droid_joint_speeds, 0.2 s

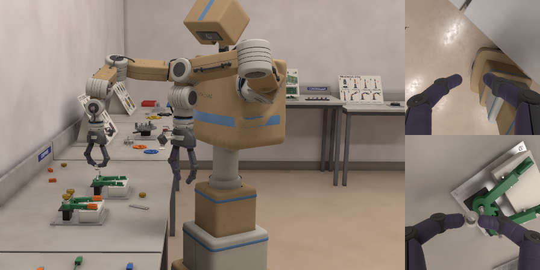R joints 98 24 -114 85 -70 9 36, 435 -234 94, 0 -1 -100, -43 90 0, 15, tips 0 -18 129, 0 14 130. L joints 123 49 -122 116 -75 16 -101, 350 340 190, 0 0 -100, 27 -96 0, 27, tips 0 22 146, 0 -22 146. Torso joints 524. Base. Camera 982 1628 602, -47 -86 -20, -88 47 1

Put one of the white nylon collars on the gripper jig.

[-0.07, -0.63, 0.03, -0.60, -0.01, 0.15, -0.17, 0.99, 0.000, 0.000, 0.000, 0.000, 0.000, 0.000, 0.00, 0.00, 0.00, 0.00, 0.00, 0.00, 0.00, 0.78, 0.000, 0.000, 0.000, 0.000, 0.000, 0.000, -0.001, 0.000, 0.000, 0.00]
